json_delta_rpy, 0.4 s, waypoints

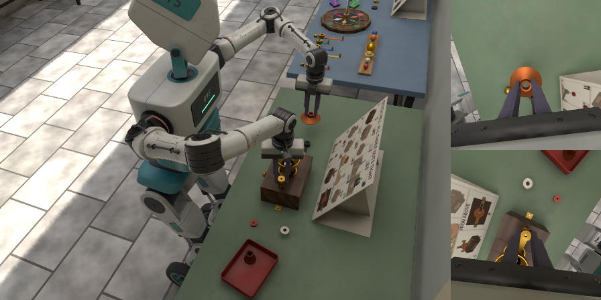R 431 -71 134, 0 0 -100, -95 -30 -1, 23. L 435 324 108, 0 0 -100, 100 1 0, 25. Base. Camera 650 -856 1093, -33 62 -71, 92 39 -8

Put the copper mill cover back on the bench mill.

{"right": {"position": {"x": -0.7, "y": -0.4, "z": -5.1}, "rotation": {"roll": -0.1, "pitch": 0.1, "yaw": -6.4}, "grip": 0.30}, "left": {"position": {"x": 0.5, "y": -0.1, "z": 0.3}, "grip": 0.11}}
